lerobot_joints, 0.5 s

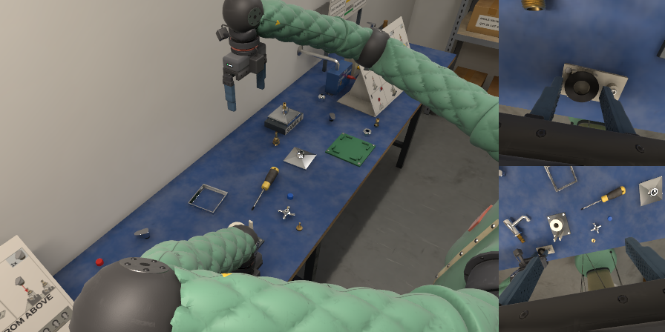R joints 95 23 -66 95 -82 115 -105, 740 8 447, 0 0 -100, 0 -100 0, 110. L joints -53 139 25 129 89 -44 73, 574 265 32, 0 0 -100, 0 -100 0, 50. Torso joints 650. Base. Camera 232 652 965, 45 -57 -68, -80 -60 -3
{"right_j1.pos": 95.4, "right_j2.pos": 22.6, "right_j3.pos": -65.9, "right_j4.pos": 95.3, "right_j5.pos": -82.4, "right_j6.pos": 115.4, "right_j7.pos": -104.6, "right_grip.pos": 100, "left_j1.pos": -53.2, "left_j2.pos": 138.8, "left_j3.pos": 25.5, "left_j4.pos": 129.4, "left_j5.pos": 89.3, "left_j6.pos": -44.2, "left_j7.pos": 72.7, "left_grip.pos": 45, "t1.pos": 650.3, "forward.pos": 0.0, "left.pos": 0.0, "turn_left.pos": 0.0}

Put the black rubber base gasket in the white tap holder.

{"right_j1.pos": 95.4, "right_j2.pos": 22.6, "right_j3.pos": -65.9, "right_j4.pos": 95.2, "right_j5.pos": -82.4, "right_j6.pos": 115.4, "right_j7.pos": -104.7, "right_grip.pos": 100, "left_j1.pos": -53.9, "left_j2.pos": 139.0, "left_j3.pos": 25.4, "left_j4.pos": 129.1, "left_j5.pos": 88.6, "left_j6.pos": -43.8, "left_j7.pos": 73.0, "left_grip.pos": 45, "t1.pos": 650.1, "forward.pos": 0.0, "left.pos": 0.2, "turn_left.pos": 0.0}
